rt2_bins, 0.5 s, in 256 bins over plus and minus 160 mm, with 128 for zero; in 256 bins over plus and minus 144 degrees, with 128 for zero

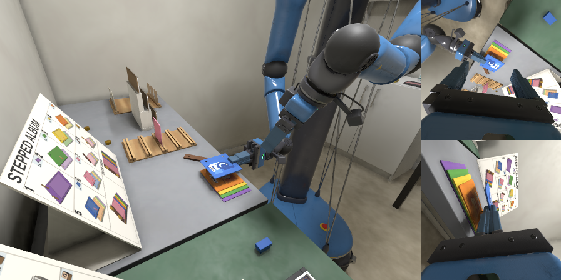R 346 -359 50, 63 -78 0, -1 -1 100, 2. L 451 -250 216, -27 -33 -91, 87 -49 -8, 94. Base. Camera 917 -334 458, -85 -15 -50, -18 98 2

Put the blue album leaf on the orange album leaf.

0 128 130 121 128 128 129 255 128 128 128 128 128 128 0 128 128 128
